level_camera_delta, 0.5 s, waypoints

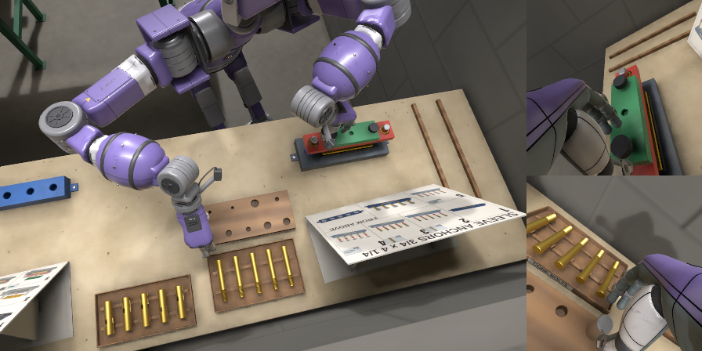R -113 839 108, 0 100 0, 24 0 -97, 41, tips 15 19 124, 24 75 125, 6 75 125, -10 40 66. L 224 768 377, 0 100 0, -86 0 -50, 42, tips 16 -18 124, 24 -75 125, 6 -75 125, -10 -40 66. Base. Camera 920, 4 95 31, 100 -4 0

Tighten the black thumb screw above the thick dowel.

R500500500500500500501t500500500i500500500r500500499 L500511500500456500501t500501500i500500500m499500500r500500499 B500500500
